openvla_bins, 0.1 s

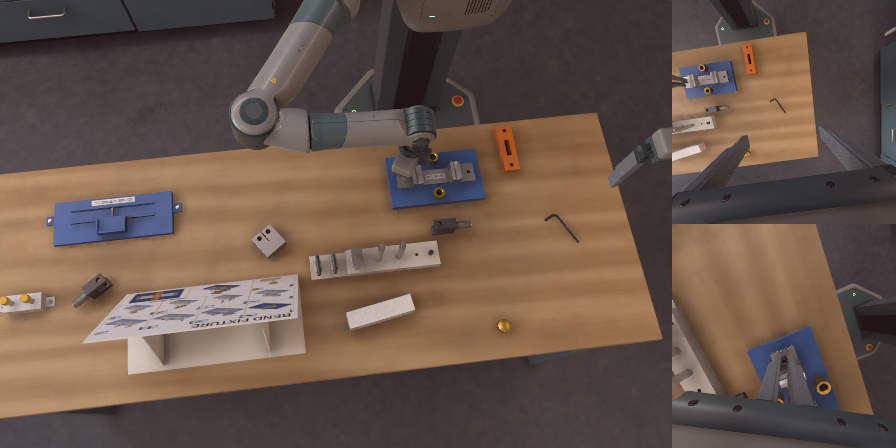R 171 -124 1467, 0 31 95, 40 -87 29, 12. L 607 -94 1128, 0 32 95, 99 -11 4, 128. Base. Camera 1413, 0 -32 -95

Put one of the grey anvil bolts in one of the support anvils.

128 128 128 128 128 128 1 128 128 128 128 128 128 255 128 128 128
